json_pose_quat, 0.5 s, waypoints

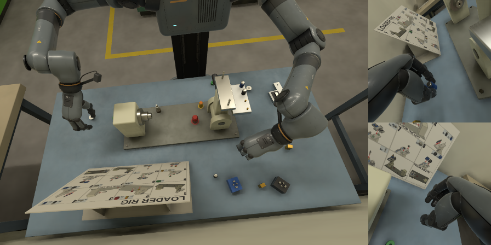R 444 -441 144, 0 0 -100, 94 -34 0, 29, tips 17 24 124, 26 69 125, 6 70 125, -13 40 66. L 615 124 114, 1 -6 -100, -28 96 -6, 0, tips 16 -34 123, 24 -58 125, 6 -43 66, -13 -41 58. Base. Camera 761 -76 752, -40 -1 -92, 10 99 -5
{"right": {"position": [0.444, -0.441, 0.144], "rotation": [0.001, -0.818, -0.576, -0.001], "gripper": 0.029, "thumb": [0.017, 0.024, 0.124], "index": [0.026, 0.069, 0.125], "middle": [0.006, 0.070, 0.125], "ring": [-0.013, 0.040, 0.066]}, "left": {"position": [0.615, 0.124, 0.114], "rotation": [0.001, 0.143, -0.989, 0.030], "gripper": 0.000, "thumb": [0.016, -0.034, 0.123], "index": [0.024, -0.058, 0.125], "middle": [0.006, -0.043, 0.066], "ring": [-0.013, -0.041, 0.058]}, "base": [0.000, 0.000, 0.000]}

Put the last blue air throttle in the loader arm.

{"right": {"ring": [-0.013, 0.041, 0.066]}, "left": {"position": [0.569, 0.140, 0.212], "rotation": [0.003, 0.257, -0.966, 0.027], "thumb": [0.020, -0.048, 0.119], "index": [0.024, -0.043, 0.119], "middle": [0.006, -0.044, 0.064]}}
